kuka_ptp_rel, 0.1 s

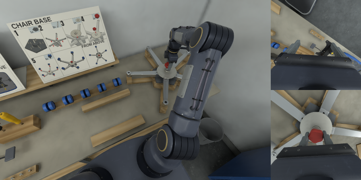R joints 25 36 -7 72 -15 62 -90, 490 -493 916, 0 0 -100, -91 42 0, 47. L joints -21 -26 -36 110 -35 87 16, 228 423 1084, 0 0 -100, -48 88 0, 110. Torso joints 505. Base. Camera 37 -31 1508, 51 -24 -82, -43 -90 0

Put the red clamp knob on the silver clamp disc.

R: PTP_REL {A1 -0.70, A2 0.31, A3 -1.31, A4 0.24, A5 0.89, A6 -0.62, A7 -0.50}
R: GRIP(37.2)
